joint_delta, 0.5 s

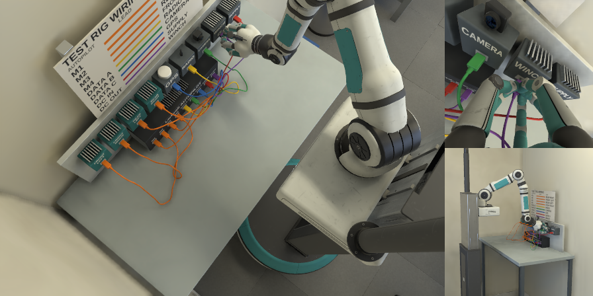R joints 26 52 122 -26 -53 111, 612 -175 1037, 85 -3 -53, -20 -94 -27, 6, tips 0 -10 142, 6 -2 140, 6 8 141, -2 14 143, -11 -11 143. Torso joints 918. Base. Camera 192 420 2126, 16 -24 -96, -79 -61 2

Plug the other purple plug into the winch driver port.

R491488485496546520501t500516489i480506484m486481482r511474479l526517478 B500500500
